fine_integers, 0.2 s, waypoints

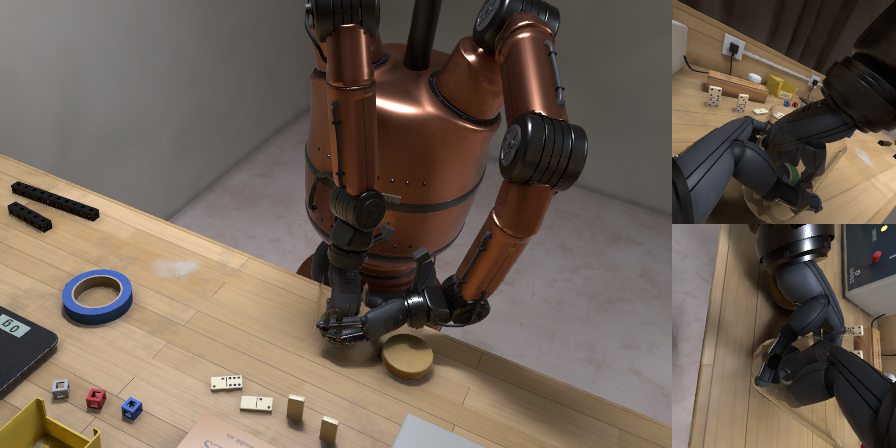R 402 54 781, -14 -38 -91, 71 60 -36, 3, tips 13 28 105, 13 49 105, 6 38 53, -9 36 47. L 416 64 810, -7 -95 -31, -100 8 1, 81, tips 13 12 101, 18 -90 104, 4 -81 105, -10 -82 102. Camera 1144 315 1562, -75 -28 -60, -42 90 11
40176,5436,78050,12356,27884,-6459,290,1285,2812,10474,1323,4934,10492,561,3789,5301,-865,3638,4697,41604,6429,81020,13720,-14732,9937,8060,1285,1198,10134,1760,-9006,10383,355,-8143,10548,-1039,-8152,10248

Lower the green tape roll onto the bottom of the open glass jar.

40030,5153,77799,12253,27842,-6646,64,1448,3942,10069,1503,4010,10160,558,3796,5302,-869,3641,4690,41368,6284,80350,13694,-14741,9899,6909,1469,-1641,10522,1722,-6563,10815,355,-6743,10448,-1041,-7365,10323
